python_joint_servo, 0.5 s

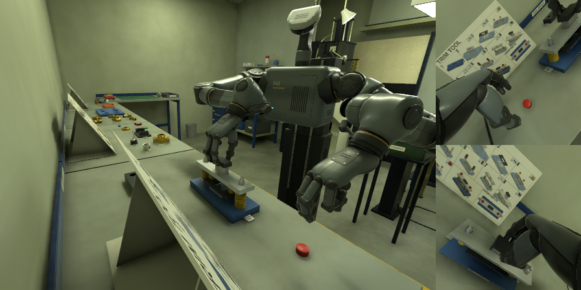R joints 73 32 -72 105 41 -92 94, 577 52 993, 0 1 -100, 99 -15 0, 25, tips 17 26 123, 25 67 125, 6 68 124, -14 43 57. L joints 16 64 -7 109 68 -69 2, 582 354 978, -1 0 -100, -91 41 1, 63, tips 17 -7 124, 27 -86 125, 6 -86 125, -13 -40 66. Torso joints 658. Base. Camera 998 480 1232, -65 -69 -31, -73 68 2
right.servo_j([1.270, 0.560, -1.253, 1.834, 0.716, -1.602, 1.636])
right.gripper.move(0.025)
right.move_thumb(0.017, 0.026, 0.123)
right.move_index(0.025, 0.067, 0.125)
right.move_middle(0.006, 0.068, 0.124)
right.move_ring(-0.014, 0.043, 0.057)
left.servo_j([0.277, 1.120, -0.125, 1.906, 1.193, -1.213, 0.030])
left.gripper.move(0.063)
left.move_thumb(0.017, -0.007, 0.124)
left.move_index(0.027, -0.086, 0.125)
left.move_middle(0.006, -0.086, 0.125)
left.move_ring(-0.013, -0.040, 0.066)
torso.move(0.658)
base.move(0.000, 0.000, 0.000)

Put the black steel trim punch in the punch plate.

right.servo_j([1.241, 0.550, -1.280, 1.821, 0.678, -1.576, 1.649])
right.gripper.move(0.010)
right.move_thumb(0.019, 0.043, 0.118)
right.move_index(0.025, 0.058, 0.123)
right.move_middle(0.006, 0.059, 0.121)
right.move_ring(-0.013, 0.043, 0.057)
left.servo_j([0.275, 1.120, -0.124, 1.909, 1.193, -1.213, 0.031])
left.gripper.move(0.062)
left.move_thumb(0.017, -0.006, 0.124)
left.move_index(0.027, -0.087, 0.125)
